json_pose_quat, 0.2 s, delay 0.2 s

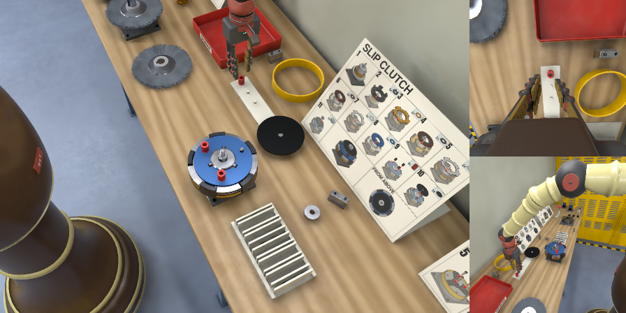R 714 331 87, -1 -1 -100, 93 36 -1, 32. Base. Camera 609 -535 962, 5 53 -84, 99 -10 0
{"arm": {"position": [0.714, 0.331, 0.087], "rotation": [0.002, -0.566, -0.824, 0.005], "gripper": 0.032}, "base": [0.000, 0.000, 0.000]}

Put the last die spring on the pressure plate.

{"arm": {"position": [0.718, 0.342, 0.076], "rotation": [0.001, -0.567, -0.824, 0.001]}}
